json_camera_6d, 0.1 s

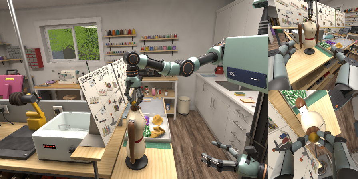R 0 70 785, 7 95 30, 83 12 -55, 20, tips 0 -19 145, 12 18 146, -12 18 146. L 310 247 584, -72 -17 67, 69 -23 68, 99, tips 0 59 146, 12 -58 147, -12 -58 147. Base. Camera 692, -4 -96 -29
{"right": {"position": [0.000, 0.070, 0.785], "rotation": [0.560, -0.286, 0.778, 0.826, 0.118, -0.551], "gripper": 0.020, "thumb": [0.000, -0.019, 0.145], "index": [0.012, 0.018, 0.146], "middle": [-0.012, 0.018, 0.146]}, "left": {"position": [0.310, 0.247, 0.584], "rotation": [-0.038, -0.956, -0.289, 0.691, -0.234, 0.684], "gripper": 0.099, "thumb": [0.000, 0.059, 0.146], "index": [0.012, -0.058, 0.147], "middle": [-0.012, -0.058, 0.147]}, "base": [0.000, 0.000, 0.000]}

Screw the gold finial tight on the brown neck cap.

{"right": {"position": [0.000, 0.069, 0.784], "rotation": [0.861, -0.210, 0.464, 0.504, 0.228, -0.833], "gripper": 0.005, "thumb": [0.000, -0.008, 0.141], "index": [0.012, 0.010, 0.144], "middle": [-0.012, 0.010, 0.144]}, "left": {"position": [0.310, 0.247, 0.584], "rotation": [-0.038, -0.956, -0.290, 0.691, -0.235, 0.683], "gripper": 0.099, "thumb": [0.000, 0.058, 0.146], "index": [0.012, -0.057, 0.147], "middle": [-0.012, -0.057, 0.146]}, "base": [0.000, 0.000, 0.001]}
